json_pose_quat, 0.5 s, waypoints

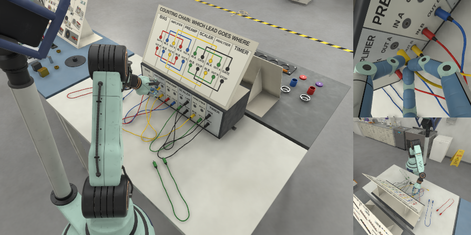R 514 367 129, 69 1 -72, -72 -1 -69, 8, tips 0 -21 147, 8 -3 141, -6 -3 140. Base. Camera -130 -355 925, 52 46 -72, 66 -75 0
{"arm": {"position": [0.514, 0.367, 0.129], "rotation": [0.268, -0.660, 0.651, -0.261], "gripper": 0.008, "thumb": [0.000, -0.021, 0.147], "index": [0.008, -0.003, 0.141], "middle": [-0.006, -0.003, 0.140]}, "base": [0.000, 0.000, 0.000]}

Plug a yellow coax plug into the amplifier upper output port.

{"arm": {"position": [0.521, 0.368, 0.125], "rotation": [0.286, -0.649, 0.645, -0.284], "gripper": 0.014, "thumb": [0.000, -0.020, 0.147], "index": [-0.011, -0.006, 0.128], "middle": [0.012, -0.006, 0.128]}}
